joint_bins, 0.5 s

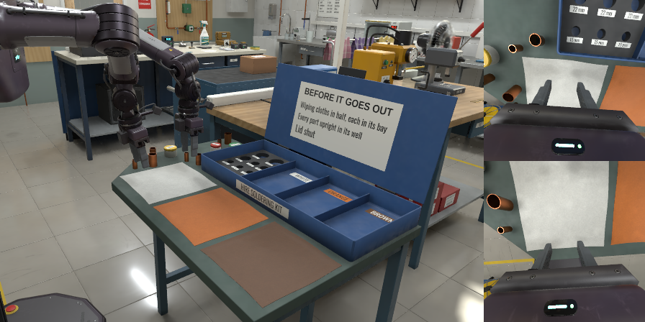R joints 91 6 -117 98 -60 -12 160, 421 32 94, 17 6 -98, 34 -94 0, 50. L joints 88 10 -117 58 -65 12 161, 585 94 93, 0 0 -100, 34 -94 0, 50. Torso joints 785. Base. Camera 368 -1142 562, 29 88 -37, 95 -30 3

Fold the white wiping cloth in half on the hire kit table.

112 125 125 115 134 119 118 116 113 123 133 112 130 120 119 117 128 128 128 128
